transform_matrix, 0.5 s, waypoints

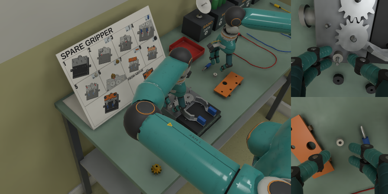R 501 -317 73, 4 -1 -100, 95 -31 4, 27, tips 0 -23 146, 12 22 147, -12 21 147. L 497 -16 63, 5 0 -100, -100 0 -5, 23, tips 0 21 145, 12 -19 147, -12 -20 147. Base. Camera 79 566 915, 45 -48 -75, -71 -71 3
right matrix: 0.309 0.950 0.040 0.501 0.951 -0.309 -0.009 -0.317 0.004 0.041 -0.999 0.073; gripper: 0.027; thumb: 0.000 -0.023 0.146; index: 0.012 0.022 0.147; middle: -0.012 0.021 0.147
left matrix: 0.000 -0.999 0.049 0.497 -1.000 0.000 -0.004 -0.016 0.004 -0.049 -0.999 0.063; gripper: 0.023; thumb: 0.000 0.021 0.145; index: 0.012 -0.019 0.147; middle: -0.012 -0.020 0.147
base: 0.000 0.000 0.000

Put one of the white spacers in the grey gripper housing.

right matrix: 0.309 0.950 0.040 0.500 0.951 -0.309 -0.009 -0.315 0.004 0.041 -0.999 0.049
left matrix: 0.034 -0.998 0.047 0.492 -0.999 -0.034 -0.001 -0.010 0.002 -0.047 -0.999 0.091; gripper: 0.027; thumb: 0.000 0.023 0.146; index: 0.012 -0.020 0.147; middle: -0.012 -0.021 0.147
